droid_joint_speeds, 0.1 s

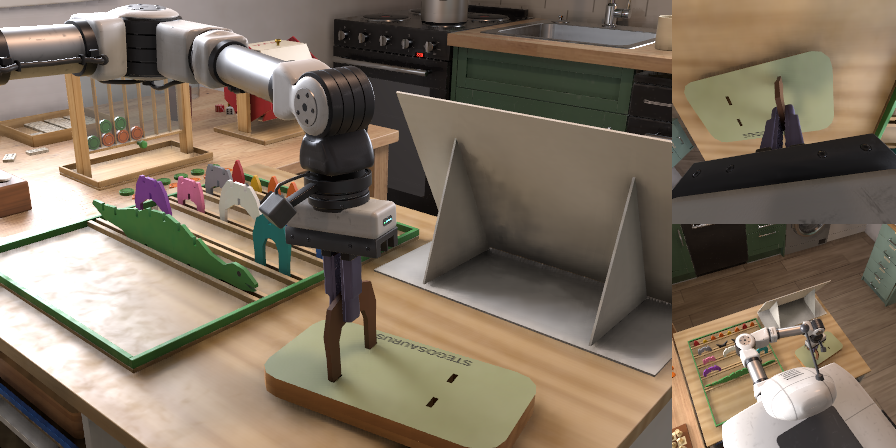R joints -1 89 93 106 93 82 69, 534 -405 98, -2 -8 -100, -10 99 -8, 5. Torso joints 649. Base. Camera -56 -838 487, 74 56 -37, 60 -80 0

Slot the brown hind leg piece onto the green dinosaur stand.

[0.07, 0.02, 0.00, -0.09, -0.08, 0.09, 0.04, 1.00, 0.000, 0.000, 0.000, 0.00]
